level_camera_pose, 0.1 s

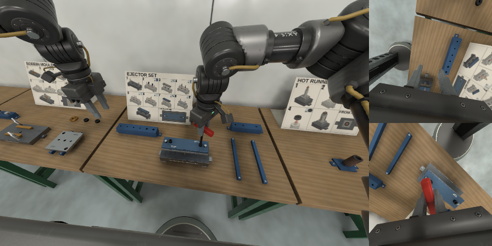R 71 360 309, 0 100 1, -70 1 -71, 18. L -308 295 350, 0 100 0, 14 0 99, 40. Base. Camera 579, 0 72 70, 100 0 0
R518590327500600501430501429018 L423574338500600500514500599040 B500500500

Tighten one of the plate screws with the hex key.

R518590327500600501432501427000 L423574337500600500514500599040
